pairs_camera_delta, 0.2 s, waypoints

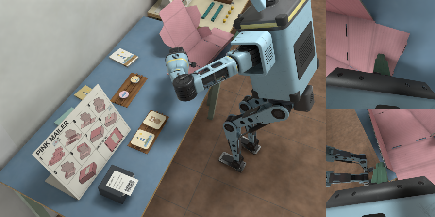R 457 -438 1928, -50 86 14, -75 -51 42, 0. L 113 -204 1763, 19 40 90, -55 80 -24, 0. Base. Camera 2041, 0 -64 -77

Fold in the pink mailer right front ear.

R: position x=-12 y=-14 z=+5 rotation rx=-0.5 ry=-0.3 rz=-0.4 | L: position x=+0 y=+9 z=+9 rotation rx=-0.6 ry=+0.1 rz=-0.2 | base forward=+0 left=+0 turn_left=+0.0
